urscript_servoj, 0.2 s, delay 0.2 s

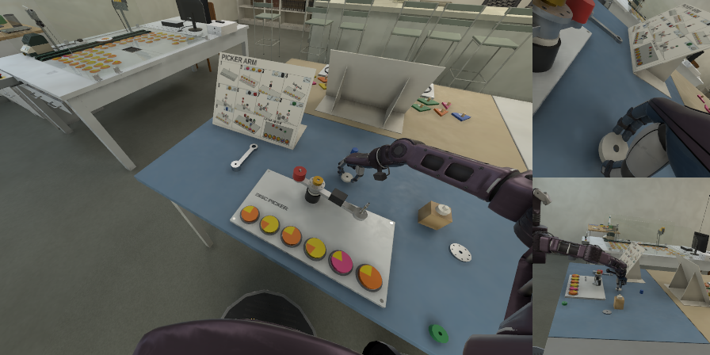R joints 89 48 -109 79 114 -37 -33, 576 -193 26, 0 0 -100, 63 77 0, 31, tips 13 16 104, 20 60 105, 5 60 105, -8 34 53, -17 33 48. Torso joints 636. Base. Camera 126 12 512, 62 12 -78, 19 -98 0
servoj([1.5468, 0.8389, -1.9057, 1.3729, 1.9842, -0.6376, -0.5835])
rq_move(156)
set_thumb([0.013, 0.016, 0.104])
set_index([0.020, 0.060, 0.105])
set_middle([0.005, 0.060, 0.105])
set_ring([-0.008, 0.034, 0.053])
set_little([-0.017, 0.033, 0.048])
set_torso([0.636])
set_base([0.000, 0.000, 0.0000])

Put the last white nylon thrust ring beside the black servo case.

servoj([1.5571, 0.8431, -1.9036, 1.3797, 1.9816, -0.6473, -0.5755])
rq_move(204)
set_thumb([0.014, 0.035, 0.100])
set_index([0.019, 0.050, 0.103])
set_middle([0.005, 0.050, 0.102])
set_ring([-0.008, 0.034, 0.050])
set_little([-0.017, 0.034, 0.044])
set_base([0.000, 0.000, 0.0002])
